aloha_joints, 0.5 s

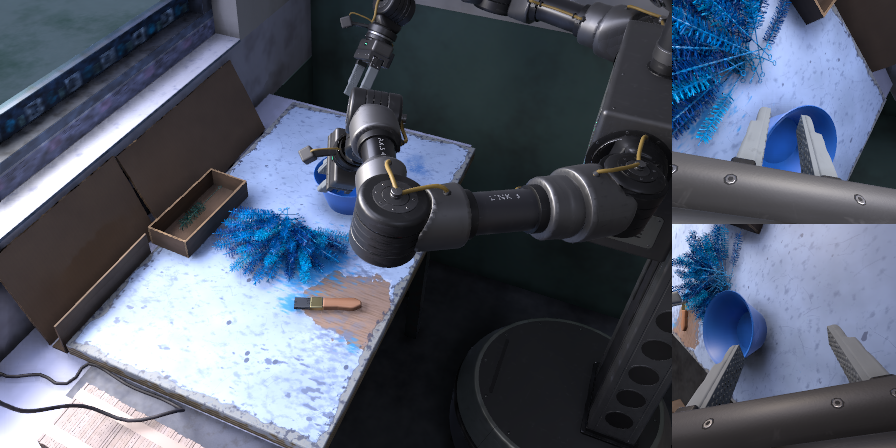R joints 89 25 -71 76 -70 11 -70, 650 -72 158, 16 62 -76, 60 -68 -43, 85. L joints 98 45 -89 115 -67 -17 6, 595 213 131, 52 -26 -81, 34 -81 48, 28. Torso joints 604. Camera 150 1142 955, 30 -67 -68, -91 -41 0
[1.704, 0.779, -1.547, 2.000, -1.176, -0.292, 0.108, 0.26, 1.552, 0.436, -1.246, 1.330, -1.229, 0.187, -1.225, 0.78, 0.604]

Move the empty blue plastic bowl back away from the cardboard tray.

[1.676, 0.829, -1.530, 2.100, -1.154, -0.198, -0.112, 0.26, 1.552, 0.436, -1.247, 1.330, -1.229, 0.186, -1.225, 0.78, 0.605]
